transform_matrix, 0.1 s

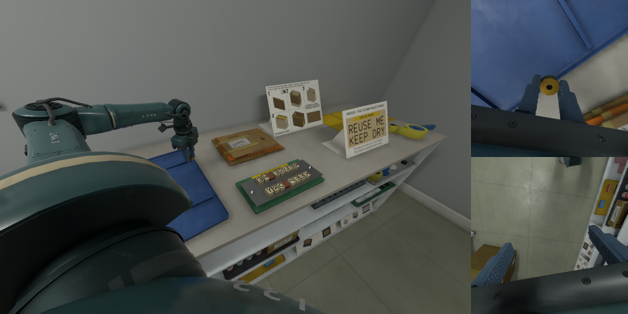R 306 -329 1148, 0 0 -100, 0 100 0, 110. L 338 570 954, 0 0 -100, 92 40 1, 26. Base. Head 44 38. Camera 91 60 1368, 57 55 -61, 70 -72 0
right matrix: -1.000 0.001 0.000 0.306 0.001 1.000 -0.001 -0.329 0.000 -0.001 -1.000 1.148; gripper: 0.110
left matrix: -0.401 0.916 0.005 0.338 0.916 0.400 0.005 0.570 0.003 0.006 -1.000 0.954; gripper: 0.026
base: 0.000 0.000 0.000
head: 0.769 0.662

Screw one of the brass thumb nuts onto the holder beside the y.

right matrix: -1.000 0.001 0.000 0.306 0.001 1.000 0.000 -0.329 0.000 0.000 -1.000 1.148
left matrix: -0.392 0.920 -0.001 0.355 0.920 0.392 -0.001 0.507 0.000 -0.002 -1.000 0.953; gripper: 0.013
head: 0.766 0.662
